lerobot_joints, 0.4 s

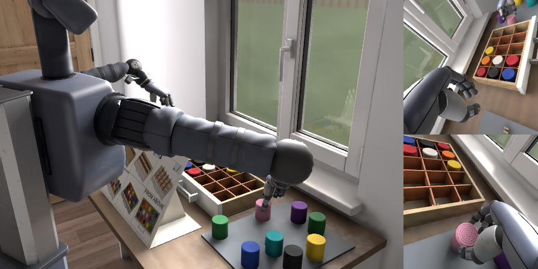R joints 57 77 -88 95 104 -23 -12, 489 -367 69, -7 25 -97, 95 31 2, 29, tips 15 16 124, 15 77 126, 7 44 70, -10 40 62, -21 39 56. L joints 77 35 -70 64 106 -67 -50, 654 158 243, 3 -9 -100, -31 95 -9, 16, tips 15 -31 125, 24 -62 125, 7 -63 125, -10 -40 66, -21 -39 60. Torso joints 718. Camera -529 -745 753, 79 48 -38, 51 -86 -2
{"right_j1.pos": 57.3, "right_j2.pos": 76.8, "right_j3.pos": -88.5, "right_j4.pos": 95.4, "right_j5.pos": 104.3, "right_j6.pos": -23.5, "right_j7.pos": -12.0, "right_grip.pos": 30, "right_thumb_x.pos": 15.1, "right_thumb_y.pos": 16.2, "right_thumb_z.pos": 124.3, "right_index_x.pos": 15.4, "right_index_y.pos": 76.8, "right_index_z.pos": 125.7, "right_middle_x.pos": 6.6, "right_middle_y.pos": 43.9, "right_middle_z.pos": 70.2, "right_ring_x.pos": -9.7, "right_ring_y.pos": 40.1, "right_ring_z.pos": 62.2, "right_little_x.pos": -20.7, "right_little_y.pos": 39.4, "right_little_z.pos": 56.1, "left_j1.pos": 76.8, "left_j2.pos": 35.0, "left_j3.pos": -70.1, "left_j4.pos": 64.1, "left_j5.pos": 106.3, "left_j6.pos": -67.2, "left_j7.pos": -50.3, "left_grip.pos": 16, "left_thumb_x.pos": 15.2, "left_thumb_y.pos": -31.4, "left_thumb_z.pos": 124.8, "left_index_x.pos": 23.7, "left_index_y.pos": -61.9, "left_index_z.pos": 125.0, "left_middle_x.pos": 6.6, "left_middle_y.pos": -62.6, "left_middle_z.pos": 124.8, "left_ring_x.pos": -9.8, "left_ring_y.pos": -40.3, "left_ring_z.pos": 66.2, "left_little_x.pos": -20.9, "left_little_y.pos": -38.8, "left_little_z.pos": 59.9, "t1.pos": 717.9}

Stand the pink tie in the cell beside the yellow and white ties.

{"right_j1.pos": 57.5, "right_j2.pos": 77.0, "right_j3.pos": -88.4, "right_j4.pos": 95.6, "right_j5.pos": 104.1, "right_j6.pos": -23.7, "right_j7.pos": -11.7, "right_grip.pos": 15, "right_thumb_x.pos": 16.0, "right_thumb_y.pos": 28.2, "right_thumb_z.pos": 122.3, "right_index_x.pos": 16.2, "right_index_y.pos": 64.8, "right_index_z.pos": 123.7, "right_middle_x.pos": 6.6, "right_middle_y.pos": 43.9, "right_middle_z.pos": 64.7, "right_ring_x.pos": -9.6, "right_ring_y.pos": 41.0, "right_ring_z.pos": 57.2, "right_little_x.pos": -20.9, "right_little_y.pos": 40.4, "right_little_z.pos": 52.6, "left_j1.pos": 76.8, "left_j2.pos": 35.0, "left_j3.pos": -70.1, "left_j4.pos": 64.1, "left_j5.pos": 106.3, "left_j6.pos": -67.2, "left_j7.pos": -50.3, "left_grip.pos": 16, "left_thumb_x.pos": 15.2, "left_thumb_y.pos": -31.5, "left_thumb_z.pos": 124.8, "left_index_x.pos": 23.7, "left_index_y.pos": -61.8, "left_index_z.pos": 125.0, "left_middle_x.pos": 6.6, "left_middle_y.pos": -63.5, "left_middle_z.pos": 125.4, "left_ring_x.pos": -9.9, "left_ring_y.pos": -40.3, "left_ring_z.pos": 66.2, "left_little_x.pos": -20.7, "left_little_y.pos": -38.7, "left_little_z.pos": 59.9, "t1.pos": 717.9}
